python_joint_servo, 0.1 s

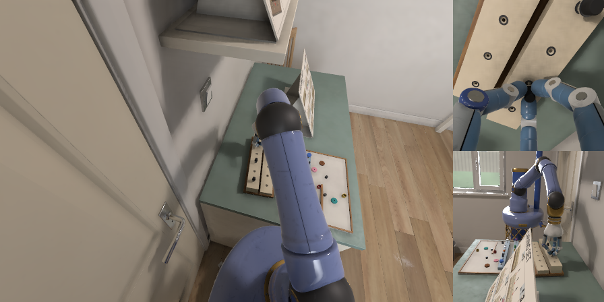R joints -33 56 -25 74 27 56 -93, 602 187 82, 0 3 -100, -9 100 3, 8, tips 0 -11 146, 11 6 146, -10 6 146. Torso joints 587. Base. Camera 11 172 782, 57 17 -80, 28 -96 0
arm.servo_j([-0.572, 0.974, -0.435, 1.288, 0.467, 0.974, -1.620])
arm.gripper.move(0.008)
arm.move_thumb(0.000, -0.011, 0.146)
arm.move_index(0.011, 0.006, 0.146)
arm.move_middle(-0.010, 0.006, 0.146)
torso.move(0.587)
base.move(0.000, 0.000, 0.000)

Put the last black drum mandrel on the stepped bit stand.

arm.servo_j([-0.572, 0.976, -0.434, 1.288, 0.467, 0.973, -1.620])
arm.gripper.move(0.000)
arm.move_thumb(0.000, -0.007, 0.144)
arm.move_index(0.006, 0.003, 0.143)
arm.move_middle(-0.005, 0.004, 0.143)
